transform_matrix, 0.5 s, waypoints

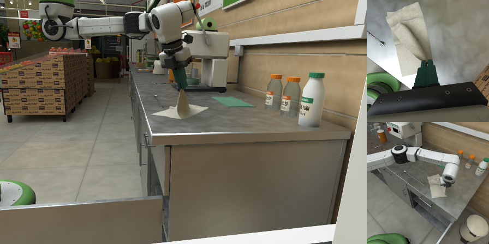R 358 -650 974, 37 -8 -92, 7 -99 11, 3. Camera -418 -1153 1075, 82 52 -24, 55 -84 4
matrix: 0.925 0.066 0.374 0.358 0.102 -0.992 -0.078 -0.650 0.366 0.111 -0.924 0.974; gripper: 0.003

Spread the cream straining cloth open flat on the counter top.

matrix: 0.837 -0.288 0.466 0.356 -0.220 -0.956 -0.194 -0.693 0.501 0.060 -0.863 0.971; gripper: 0.006
